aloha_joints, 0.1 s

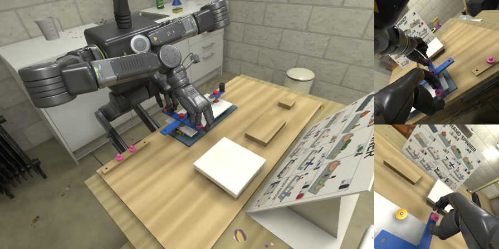R joints 117 34 -99 111 -114 78 -99, 530 -90 93, 0 -1 -100, 100 0 0, 35, tips 15 22 124, 24 72 126, 6 72 125, -10 41 62, -21 39 56. L joints 119 -1 -92 115 74 -95 115, 370 -96 93, -1 1 -100, -100 0 1, 35, tips 15 -22 124, 24 -71 125, 6 -71 125, -10 -41 61, -22 -40 55. Torso joints 180. Base. Camera 879 -467 519, -57 52 -64, 72 69 -8
[2.081, -0.010, -1.614, 2.009, 1.283, -1.664, 2.003, 0.36, 0.015, -0.022, 0.124, 0.024, -0.071, 0.125, 0.006, -0.071, 0.125, -0.010, -0.041, 0.061, -0.022, -0.040, 0.055, 2.034, 0.593, -1.732, 1.942, -1.985, 1.362, -1.726, 0.36, 0.015, 0.022, 0.124, 0.024, 0.072, 0.126, 0.006, 0.072, 0.125, -0.010, 0.041, 0.062, -0.021, 0.039, 0.056, 0.180, 0.000, 0.000, 0.000]

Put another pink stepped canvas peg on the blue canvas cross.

[2.080, -0.009, -1.614, 2.009, 1.283, -1.664, 2.003, 0.37, 0.015, -0.021, 0.124, 0.024, -0.071, 0.125, 0.006, -0.071, 0.125, -0.010, -0.040, 0.065, -0.022, -0.039, 0.059, 2.036, 0.592, -1.730, 1.941, -1.981, 1.364, -1.728, 0.36, 0.015, 0.022, 0.124, 0.024, 0.072, 0.126, 0.006, 0.072, 0.125, -0.010, 0.040, 0.065, -0.021, 0.039, 0.057, 0.180, 0.000, 0.000, 0.000]
